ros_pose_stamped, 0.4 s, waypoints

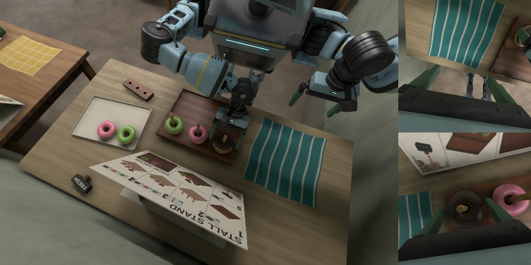R 541 31 875, 50 -3 -86, -6 -100 0, 94. L 402 261 1025, 0 0 -100, 0 -100 0, 110. Base. Camera 821 25 1509, -40 -14 -91, -34 94 0
right_pose: {position: {x: 0.5410, y: 0.0308, z: 0.8748}, orientation: {x: 0.965, y: -0.027, z: 0.261, w: 0.006}}
right_gripper: {position: 0.0936}
left_pose: {position: {x: 0.4022, y: 0.2609, z: 1.0253}, orientation: {x: 1.000, y: 0.000, z: 0.001, w: 0.000}}
left_gripper: {position: 0.1100}
base: {forward: 0.0000, left: 0.0000, turn_left: 0.000}

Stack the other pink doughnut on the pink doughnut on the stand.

right_pose: {position: {x: 0.5143, y: 0.0208, z: 0.9401}, orientation: {x: 0.965, y: -0.036, z: 0.261, w: 0.008}}
left_pose: {position: {x: 0.4021, y: 0.2609, z: 1.0251}, orientation: {x: 1.000, y: 0.000, z: 0.001, w: 0.000}}
